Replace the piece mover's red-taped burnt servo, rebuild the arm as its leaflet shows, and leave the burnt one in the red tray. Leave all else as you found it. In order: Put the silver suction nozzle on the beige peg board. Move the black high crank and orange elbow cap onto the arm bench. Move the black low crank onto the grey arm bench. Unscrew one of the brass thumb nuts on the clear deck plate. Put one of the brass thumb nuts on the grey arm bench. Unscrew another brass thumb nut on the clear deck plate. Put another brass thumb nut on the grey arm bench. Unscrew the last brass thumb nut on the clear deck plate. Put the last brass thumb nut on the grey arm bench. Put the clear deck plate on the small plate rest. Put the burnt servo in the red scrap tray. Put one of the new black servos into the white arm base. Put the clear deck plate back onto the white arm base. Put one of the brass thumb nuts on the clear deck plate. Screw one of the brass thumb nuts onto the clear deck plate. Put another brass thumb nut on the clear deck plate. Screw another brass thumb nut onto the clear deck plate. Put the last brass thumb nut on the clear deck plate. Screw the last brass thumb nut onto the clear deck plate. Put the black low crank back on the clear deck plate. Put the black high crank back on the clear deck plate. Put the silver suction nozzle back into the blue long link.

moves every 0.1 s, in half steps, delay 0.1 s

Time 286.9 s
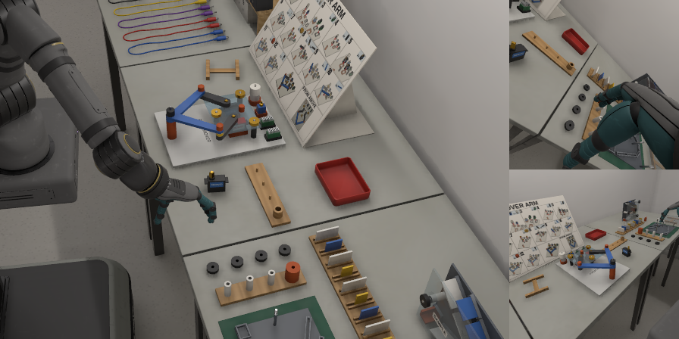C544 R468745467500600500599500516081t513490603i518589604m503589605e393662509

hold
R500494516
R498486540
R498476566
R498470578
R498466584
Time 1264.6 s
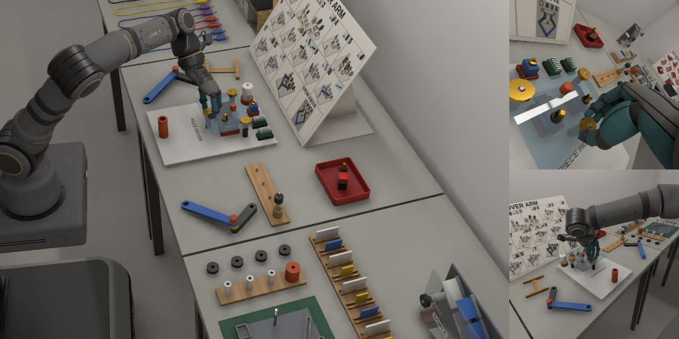C544 R476765571501600500555500417018t511522604i518551606m503554605e414708528

R500500500
Rt505515496
Rt505510498i499494498m501496499
hold
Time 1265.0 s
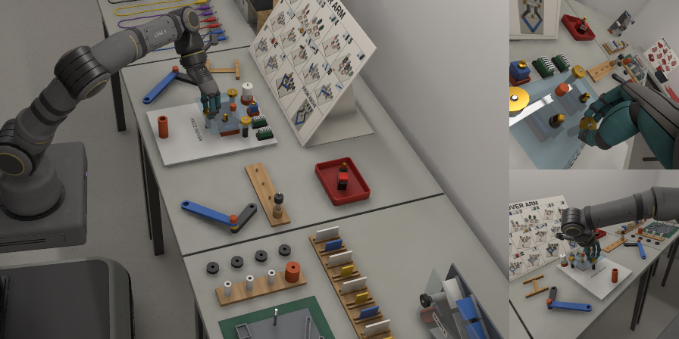C544 R476765571500600500550500413018t512522604i518551606m503555605e415709529

Rt504511497i499493497
Rt501506499i499496499m500498499
Rt499500500i500499500m499500500
Rt499499500i500501500m499501500
Rt500498500i501501500m500501500
Rt501498500i500502500m500502500
Rt501497500i500503500m500503500
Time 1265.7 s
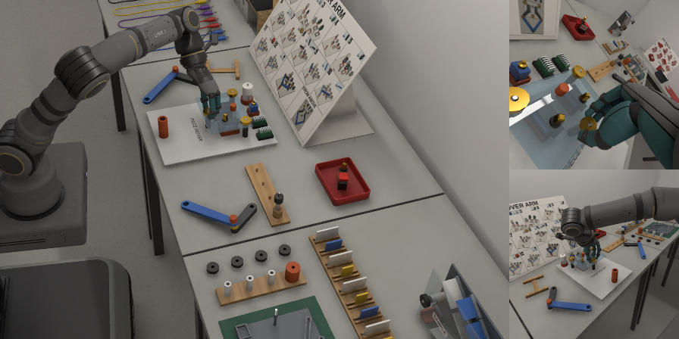C544 R476765571500600500550500413022t511521604i518554606m503556606e415709529

Rt501493500i500510499m500508499
Rt501495500m500506499
Ri500507500m500504500
hold
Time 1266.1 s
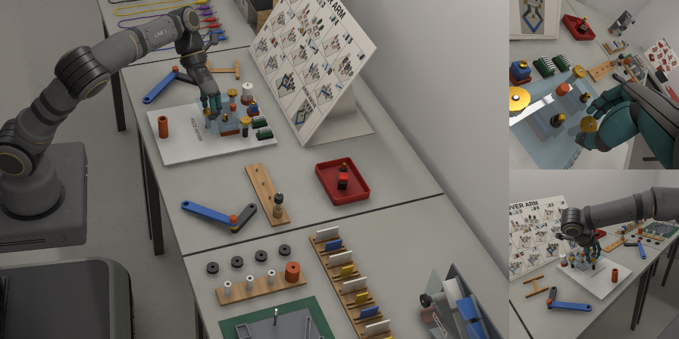C544 R476765571500600500550500413034t512516604i518561605m503562605e415709529

R500494498
R498486496i499500500
R498480496500490500500
R498478496500474500500
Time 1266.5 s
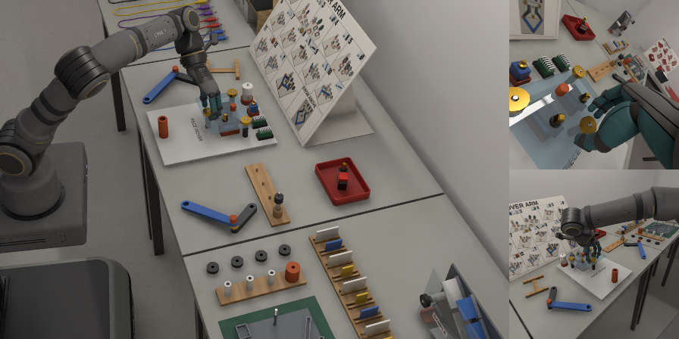C544 R476765571500600500550500413037t513515604i518564606m503563605e415708529

R500482498500452500500
R500488498500430500500
R500494498500412500500e448470444
R500498498500404500500
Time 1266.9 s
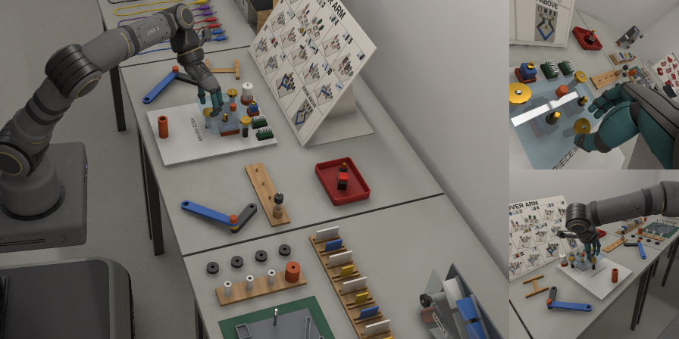C544 R475762571500600500566500425037t513514604i517564606m503563605e410705526

R500500498500400500500
R500500500500400500500
R500500500500398500500e480512412
R500498500500398500500
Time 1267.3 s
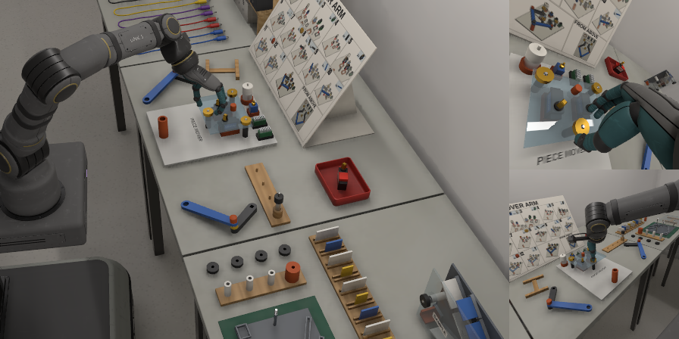C544 R475762571500600500594500467037t513514604i517564606m503563605e402702516

R500498500500400500500
R502496500500400500500e528564398
R500498500502400500500
R502498500502400500500
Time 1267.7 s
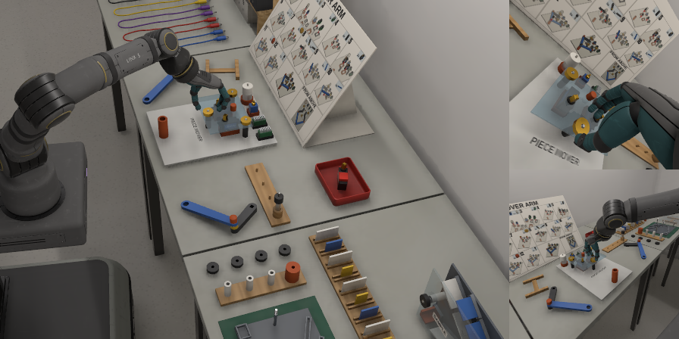C544 R475762571500600499598501520037t513514604i517564606m503563605e403707501

R502500498502400500500e554602428
R500500500500398500500
R500500500500398500500
R500502498500398500500
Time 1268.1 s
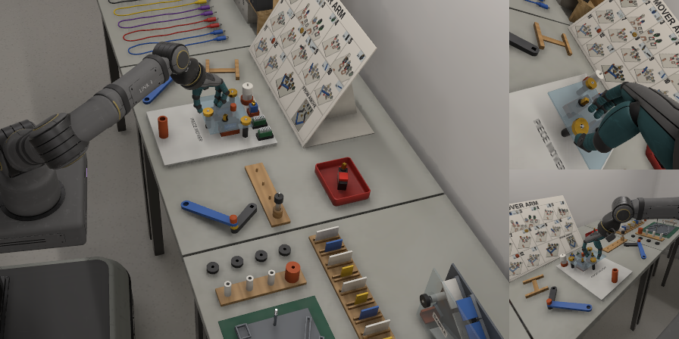C544 R475762571500600500575500566037t513514604i517564606m503563605e411721489

R498502500500398500500e556570506
R498502500502398500500e550546524
R498502500500398500500e546522540
R500500500500398500500e546512554
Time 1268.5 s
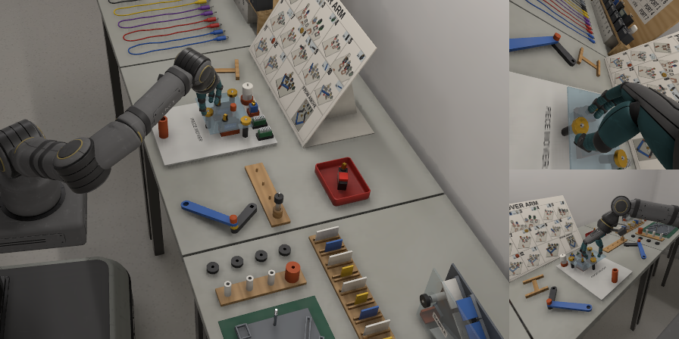C544 R475762571500600499530501595037t513514604i517564606m503563605e419733489

R500500500500406500500e540502560
R502498500502420500500
R500504500502442500500
R500510500
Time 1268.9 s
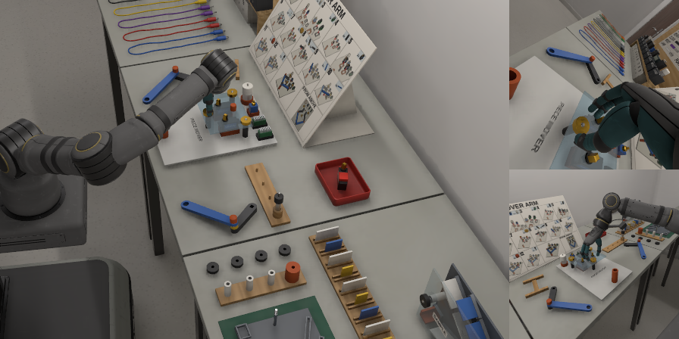C544 R475762571500600500476500597037t513514604i517564606m503563605e427735498

R500518500
R500522500e500498500
R502520500
hold
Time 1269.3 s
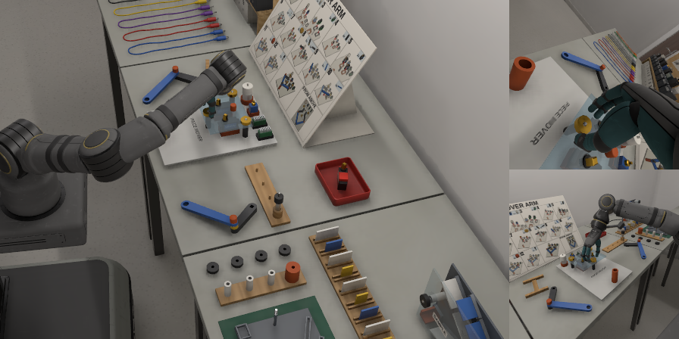C544 R475764571500600500466500594037t513514604i517564606m503563605e428736499

hold
hold
Ri500499500m500499500
Rt500505500i500494500m500495500
hold
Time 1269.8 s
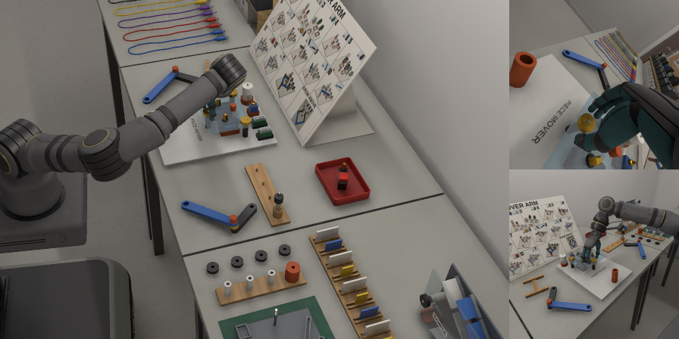C544 R475766571500600500466500594037t513514604i517564606m503563605e428736499

Ri500494500m500495500
Rt500504500i500494500m500495500
Rt500504500i500494500m500495500
Ri500494500m500495500
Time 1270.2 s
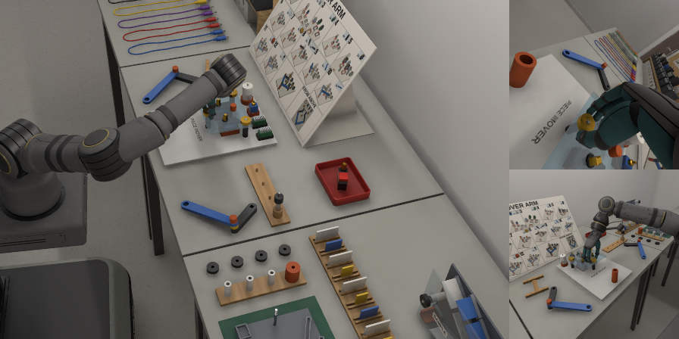C544 R475766571500600500467500594025t513520604i517557606m503557605e428736499

Rt500504500i500494500m500495500
Rt500504500i500493500m500495500
Rt500505500i500493499m500495500
Rt500505500i500495499m500494500
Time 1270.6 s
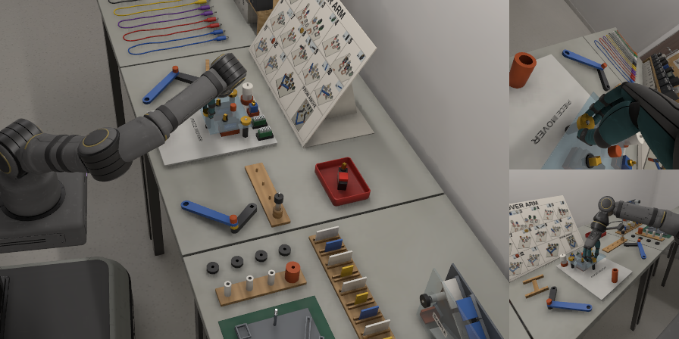C544 R475766571500600500467500594016t512522605i518551606m503551606e428736499

R500502498t500501500i500498499m500494500
Rm501494499
Rt501504499i500496499m501498499
Rt502513497i499490497m501497498
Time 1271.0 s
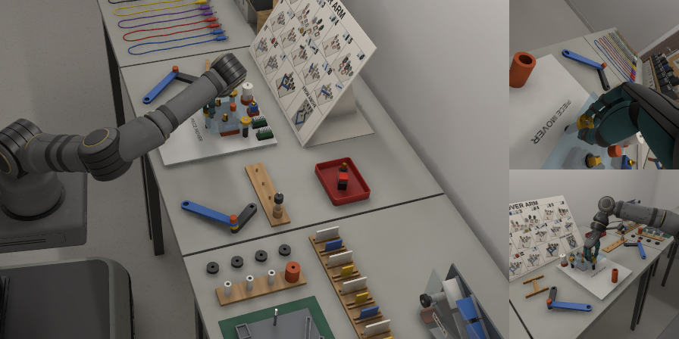C544 R475766571500600500467500594013t512523605i518551606m503545606e428736499

Rt503521494i499485495m500495497
Rt503525491i498482493m500493496
R498500498500510500500
R498502498498526500500t504524491i498481493m501493497
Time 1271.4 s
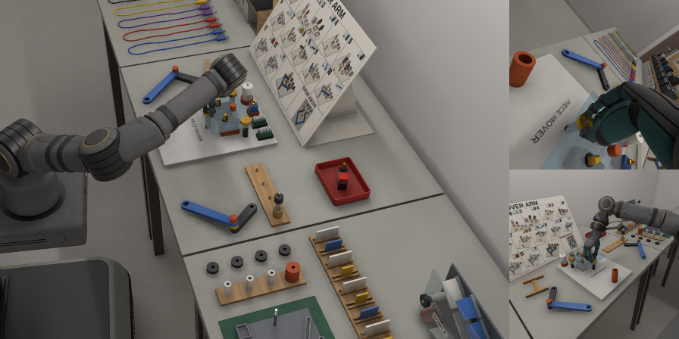C544 R475766571500600500467500594009t510527604i518550606m502544604e428736499

R500500500500498500500i499481492
Rt505523491i498480492
R496500502m501494498
Rt507520492i494479492
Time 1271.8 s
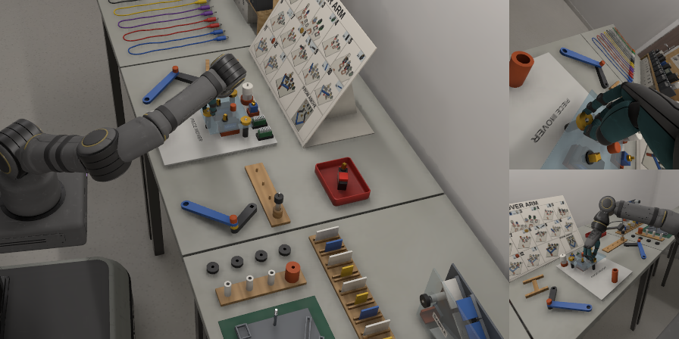C544 R476765571500600500468500595003t507531603i522551607m503542604e427735499

hold
Rt508521492m501495497
Rt509519492i496477490m501496497
R496502498500508500500t511518493i497476489m501495496
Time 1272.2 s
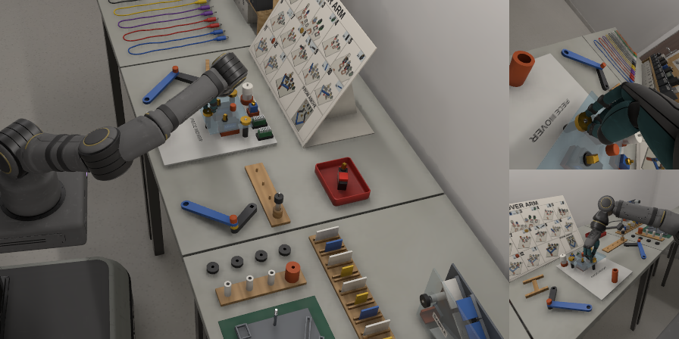C544 R476765571500600500466500594000t505535601i520551607m503540604e428735500

R496502498500518502500m501494496
R496502498500526502500t510518492i496477490m501495497
R496502500500530502500t510518492i497478490m501494497
R496502500500524502500
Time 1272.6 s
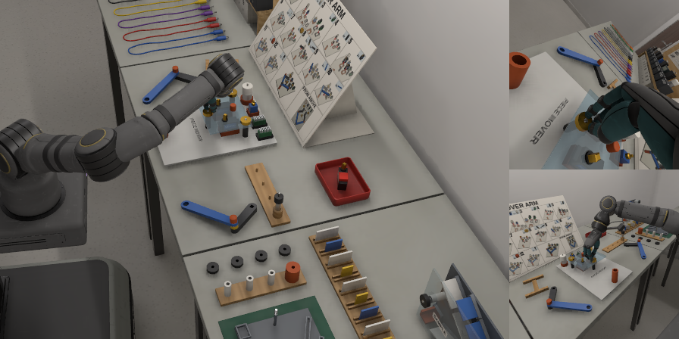C544 R476765571501600500475500597000t505537601i519548607m503540604e427734498

R496502500500516502500
hold
hold
hold
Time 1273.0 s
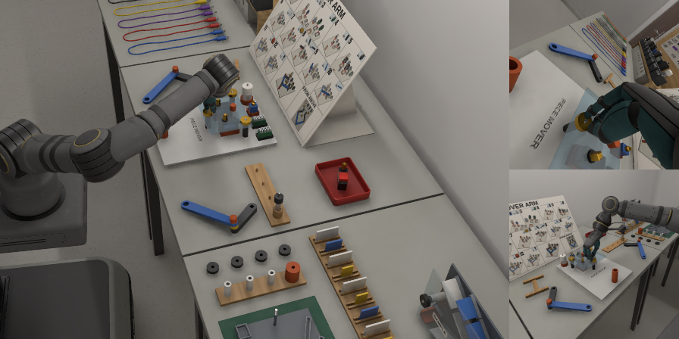C544 R476765571501600500483500599000t505537601i519547607m503540604e425733496

R500498500500500500500
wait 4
Rt510514495i497483493m501497498
Rt509499501i499498498m500509501
Rt508482503i499513499m499517501
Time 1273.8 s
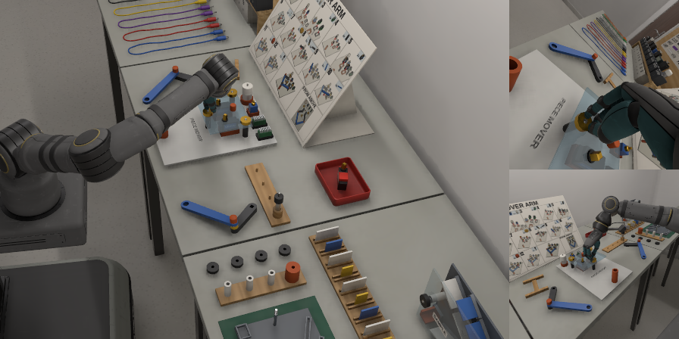C544 R476765571502600500483500599000t505537601i520547607m503540604e424733496

Rt507477503i499517499m500521501
R498500500t508474503i499518499m500519501
Rt508478501i499518499m501513500
Rt503493500i499514499m501506500
